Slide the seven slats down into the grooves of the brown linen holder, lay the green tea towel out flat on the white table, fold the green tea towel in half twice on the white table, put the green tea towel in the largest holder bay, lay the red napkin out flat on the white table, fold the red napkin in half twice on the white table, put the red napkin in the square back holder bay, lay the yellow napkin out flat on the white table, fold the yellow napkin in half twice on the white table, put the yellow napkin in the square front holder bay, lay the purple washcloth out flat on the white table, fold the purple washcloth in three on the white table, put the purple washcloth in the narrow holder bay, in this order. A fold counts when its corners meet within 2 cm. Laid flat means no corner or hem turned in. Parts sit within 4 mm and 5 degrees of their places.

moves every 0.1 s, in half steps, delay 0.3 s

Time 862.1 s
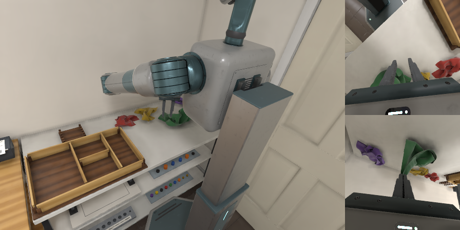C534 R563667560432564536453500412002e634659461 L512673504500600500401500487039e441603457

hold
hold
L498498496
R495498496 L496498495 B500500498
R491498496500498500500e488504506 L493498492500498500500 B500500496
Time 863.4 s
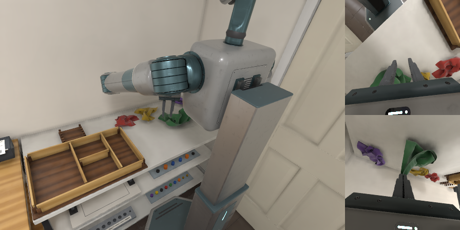C534 R563667560432564537453501412002e633659461 L512673504500600500401500487039e440603458

R447498490500490500500 L468498473500490500500 B502498480
R446498489500490500500e470506520 L465498470500490500500 B502499479
R443498489500488500500e467506520 L463498469500488500500 B502499478
R439496488502488501500 L459498468500488500500 B502498478
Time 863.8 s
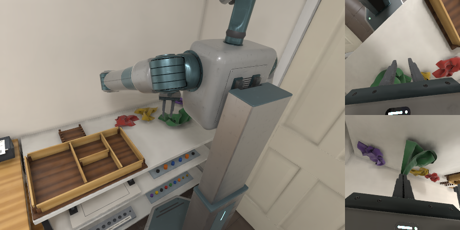C534 R564667560433564537452501412002e633660461 L512673504500600500401500488039e438603462

R436498489500488500500 L459498468500488500500 B502498477
R436498489500488500500 L460500467500488500500 B503498476
R434496487500488500500 L458500466500488500500 B503498476
R433498489500488500500 L458500466500488500500 B503498476
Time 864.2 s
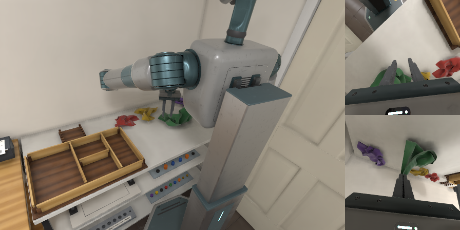C534 R564667559432564537453501412002e632661461 L512673504500600500401500487039e436603466

R433496489500488500500e465504523 L458498466500488500500 B502498476
R434498487500488500500e463504522 L458498466500488500500 B502498476
R436496489502488501500e464504520 L460498467499488502500 B502498477
R439498488502488501500e469502521 L461498468499488502500 B503499477
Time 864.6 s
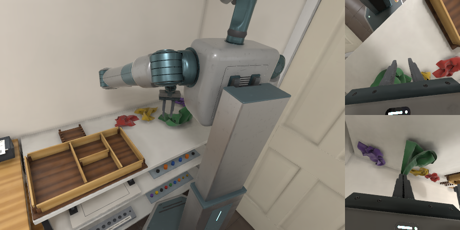C534 R564667560433564537452500412002e631661462 L512673504500600500401500488039e434603470

R440498489500488500500e470502523 L460500470500488500500 B503499478
R442498491500488500500e471500521 L462500471500488500500 B502498479
R442498491500488500500 L465500470500488500500 B502498480
R449498488500490500500 L469498471500490500500 B502499480
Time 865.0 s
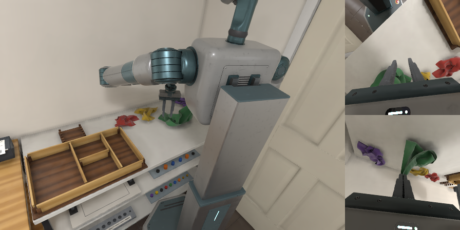C534 R564667559432564537452501412002e629662461 L512673504499600500401499488039e432603475

R452498491500492500500 L469498474500490500500 B502499482
R456498492500492500500 L470498477500492500500 B502498484
R459498494500492500500 L474498478500492500500 B502499486
R465498493500492500500 L479498481 B501499487
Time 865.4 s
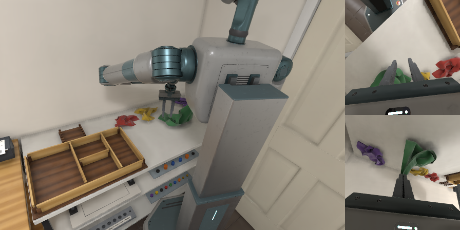C534 R563667559432564537453501412002e628662461 L512673504500600500401500487039e431603478

R469498494 L481498483500494500500 B501499489
R475496493500496500500 L484498485 B501499491
R479498494502496501500e482500507 L488498489500496500500 B501500493
R485498496 L492498491 B500500495
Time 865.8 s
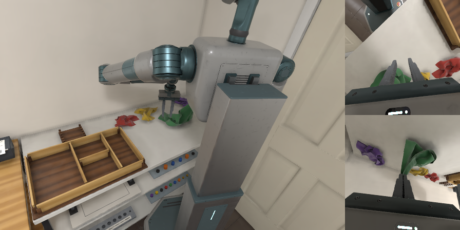C534 R563667560432564536453500412002e628662462 L511673504500600500401500487039e430602480

R490498497500498500500 L493498492500498500500 B500500497
L496498495
hold
hold
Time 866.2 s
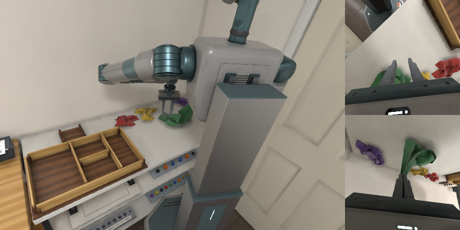C534 R562667559432564536454501411002e627662461 L511673503500600500401500487039e429602481

L502502511500498500504
L501504526500494500500
L501512551500490500500
L503518572500484500500
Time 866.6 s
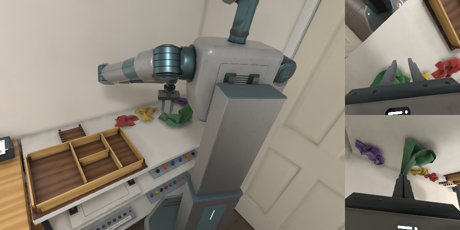C534 R562667559432564536454500411002e627662461 L511673503500600500401500487039e429602481

L502522590500482500500
L502524600500478500500
L501524604502478501504
L501526604502478501503e538502536
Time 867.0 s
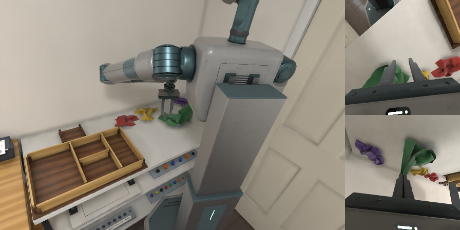C534 R562667559432564536454501411002e626662462 L511675510500600500402500482043e431602483

L501524604503478500500e540500536
L501524604503478500500
L500524606503478500500
L500524606502478501503
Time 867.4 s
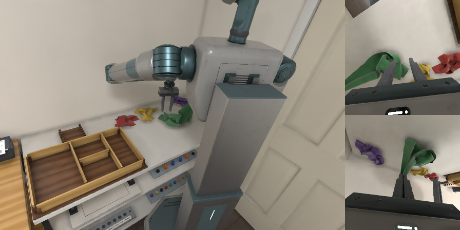C534 R562667559432564536454500411002e626662462 L510680530500600499405499468046e436603488

L500524606502478501500
L499526603503480500500
L500530588503482500500
L500534573503486500500
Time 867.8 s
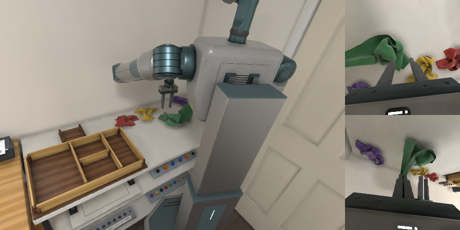C534 R562667559432564536454501411002e627662461 L510685548500600499410499456049e444604494

L502540550e546510522
L503546530503496502500
L504548518
L503546512
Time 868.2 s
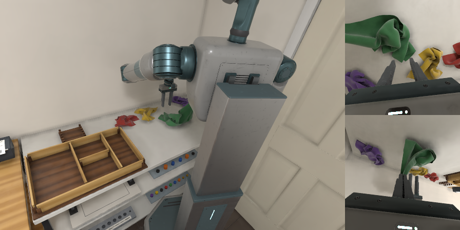C534 R562667559432564536454500411002e627662461 L510690563501600499415500447049e453606500

L501538508
L502528504
L500516500
hold
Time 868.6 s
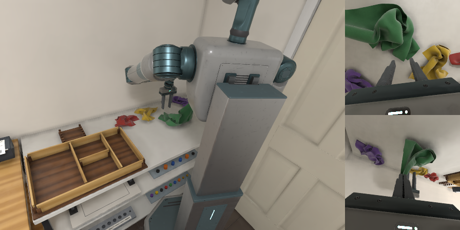C534 R562667559432564536454500411002e627662461 L510698566500600499416499446049e459608501

hold
hold
hold
hold
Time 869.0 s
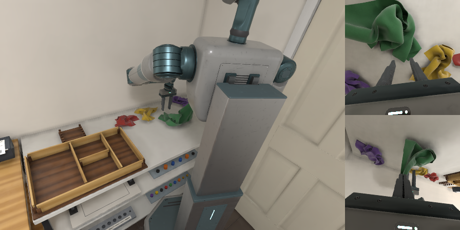C534 R562667559432564536454500411002e627662461 L511701567500600500416499446049e461610501

L501498498
L503496500
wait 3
L500498497500504500500
L500498497500512500500
L497498498500522500500
L495498496500532500503
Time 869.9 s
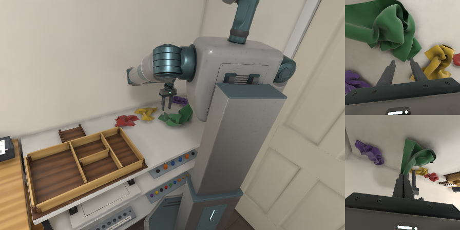C534 R562667559432564536454500411002e627662461 L511701567499600500416499446049e461610501

L494498495500538500500
L494498495500542500494
L492498497500544500500
L492498497500546500497
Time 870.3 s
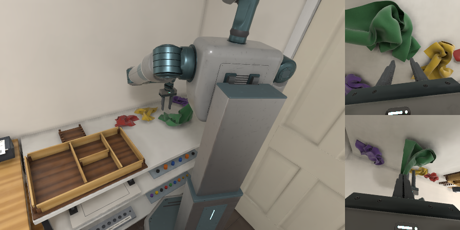C534 R562667559432564536454500411002e627662461 L510701567499600500410499456052e461609502

L494498495500546500500e494488505
L494498495500544500500e494486505
L494498495500544500500
L494498495500544500500
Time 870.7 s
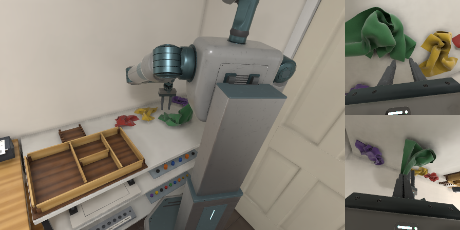C534 R562667559432564536454500411002e627662461 L509701567499600500402499480046e460608502

L494498495500546500503
L494498495500546500496
L494498495500544500500
L494498495500544500500
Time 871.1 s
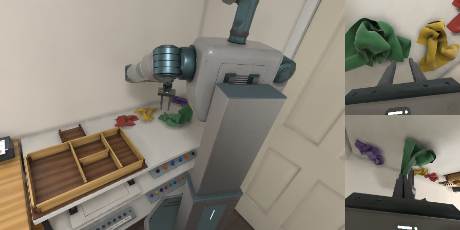C534 R562667559432564536454500411002e627662461 L508701566499600500400499506046e458606502

L492498497500544500500
L492498497500544500500
L492498497500544500500
L492498497500546500497
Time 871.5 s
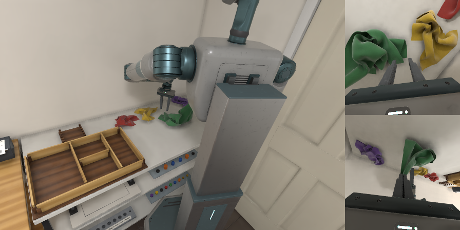C534 R562667559432564536454500411002e627662461 L507701566499600500405499532042e457605502

L494498495501546498507e496488505
L494498495501546498500
L494498495500544500500
L494498495500544500500
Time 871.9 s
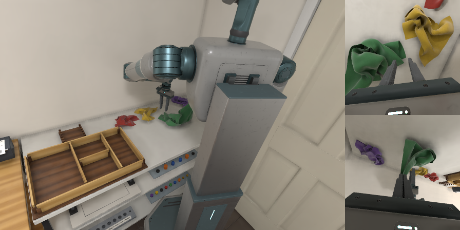C534 R562667559432564536454500411002e627662462 L506701565500600500417500555039e456604502

L494498495500544500500
L492496497500544500497
L494498495500544500507
L494498495500544500500
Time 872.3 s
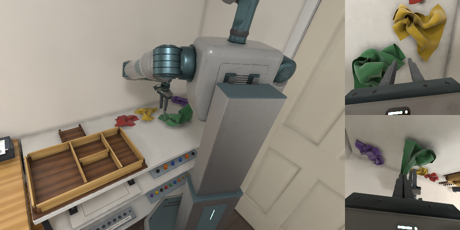C534 R562667559432564536454500411002e627662461 L505702565500600500434500575039e455602503

L494498495500544500500
L492498497500542500500
L495498496500534500500
L495498496500524500500
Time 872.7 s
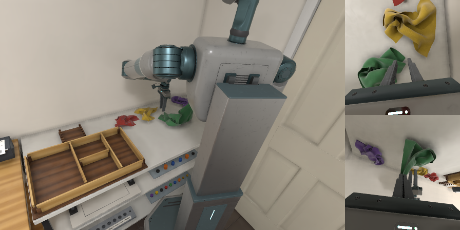C534 R562667559432564536454500411002e627662461 L504701564500600500453500588036e454601502

L498498496500512500503
hold
L501498498500502500496
hold
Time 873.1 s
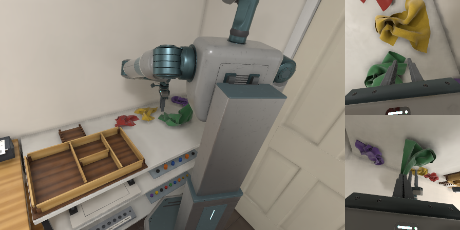C534 R562667559432564536454500411002e627662461 L503701564500600500476500597036e453601502

hold
hold
hold
hold
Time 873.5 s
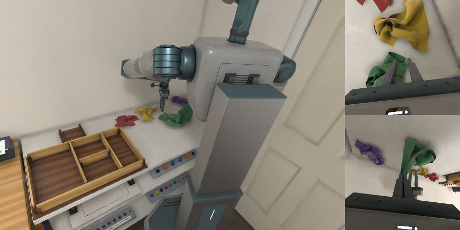C534 R562667559432564536454500411002e627662461 L502701564500600500478500598035e453601502

L500506497
L500516497
L500528497
L500534500e519516502
L500538500e520516503
L500538500
L498534499
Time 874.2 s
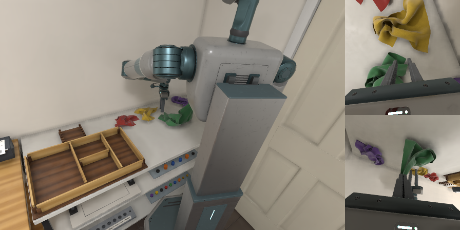C534 R562667559432564536454500411002e627662461 L502704564500600500478500598035e454602502

L498528499
L500524497
L501522498
L501518498
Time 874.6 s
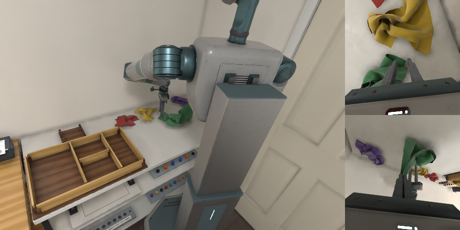C534 R562667559432564536454500411002e626662462 L502711564500600500478500598035e457605503

L501514498
L500508497
hold
L500508497
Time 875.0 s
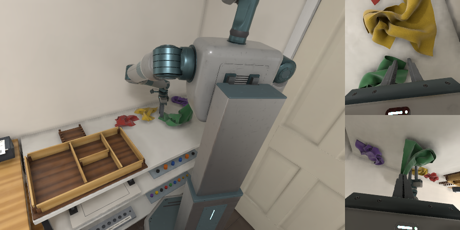C534 R562667559432564536454500411002e627662462 L502714564500600500478500598035e459607502

hold
hold
L500508497502500501494
hold
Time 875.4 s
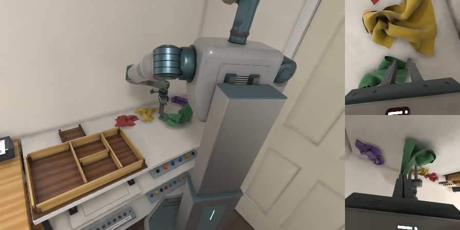C534 R562667559432564536454500411002e627662462 L502715564501600500478501598035e460607502

hold
hold
L500508497503498500495
hold
